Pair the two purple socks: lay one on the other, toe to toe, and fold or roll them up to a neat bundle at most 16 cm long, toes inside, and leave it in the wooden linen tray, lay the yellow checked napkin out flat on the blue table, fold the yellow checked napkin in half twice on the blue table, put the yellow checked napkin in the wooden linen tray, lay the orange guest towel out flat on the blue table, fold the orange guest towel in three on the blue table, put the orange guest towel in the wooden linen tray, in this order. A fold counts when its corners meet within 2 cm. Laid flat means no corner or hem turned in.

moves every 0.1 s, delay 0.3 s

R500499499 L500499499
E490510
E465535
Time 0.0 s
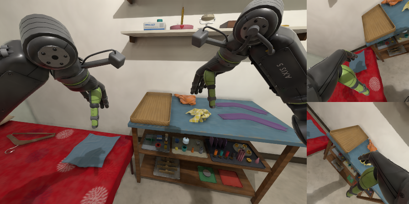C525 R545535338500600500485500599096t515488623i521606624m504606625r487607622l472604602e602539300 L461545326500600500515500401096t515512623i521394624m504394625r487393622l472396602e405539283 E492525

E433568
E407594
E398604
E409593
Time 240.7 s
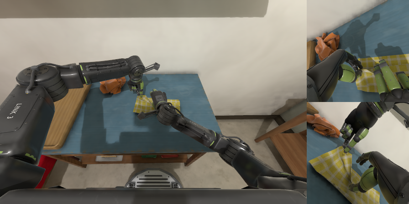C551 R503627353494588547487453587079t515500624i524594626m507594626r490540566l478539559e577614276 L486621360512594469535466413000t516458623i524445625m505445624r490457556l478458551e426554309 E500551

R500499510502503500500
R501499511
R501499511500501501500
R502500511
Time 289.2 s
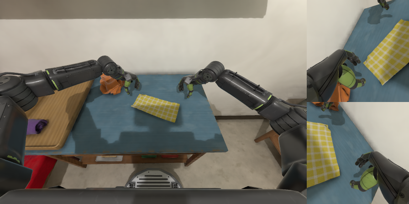C551 R551618362501600495453505588051t515514624i524580625m506580625r490540566l479539559e612575287 L471618367498600494436494424050t515486624i524421626m507420626r490460566l479461559e404556298 E500551

R503495500504486501500i500501500m500501500 L492495493504514498500
R502497499502492500500 L496497496502509499500
L499498498
L500499499
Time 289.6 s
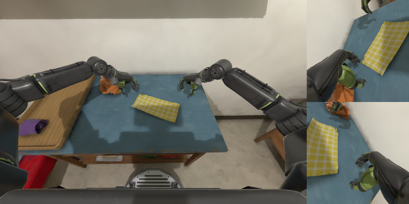C551 R552615363500600500434500575056t515511624i524582625m506582625r490540566l479539559e614574286 L467615363500600500419500441055t515489624i524418626m507418625r490460566l479461559e398558294 E500551

R500499499500500500500
hold
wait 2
L507502501502499498500
L514506504503498495500t500499500i500501500
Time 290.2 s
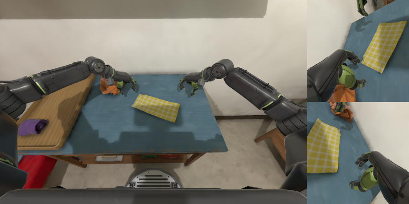C551 R553615363500600500433500574056t515511624i524582625m506582625r490540566l479539559e614574286 L467615363500600500418500443055t515489624i524418626m507418625r490460566l479461559e398558293 E500551

L519508505504498494500
L522509507504498495500t500498500i500500499m500501500
L525510508504497495500t500499500i500501500e513507509
L527511508504497495500t500499500
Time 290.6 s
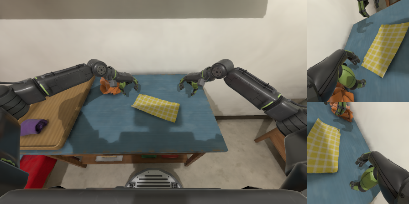C551 R553615363500600500433500574056t515511624i524582625m506582625r490540566l479539559e614574286 L472618365505600504420507441055t515488624i524419626m507418625r490460566l479461559e400561294 E500551

L525511508504498495500
L521511508505498495500t500499500m500501500
L516512508505497494500
L511512507504498495500
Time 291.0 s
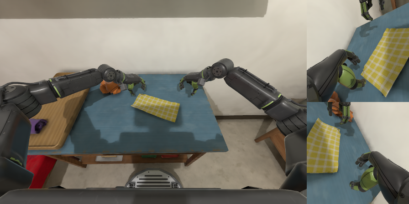C551 R552614363500600500433500574056t515511624i524582625m506582625r490540566l479539559e614574286 L485623370513599510423517439053t515487624i523419626m507419626r490460566l479461559e406564298 E500551

L505512506503499497500
L502512505
L501511505
L500509504
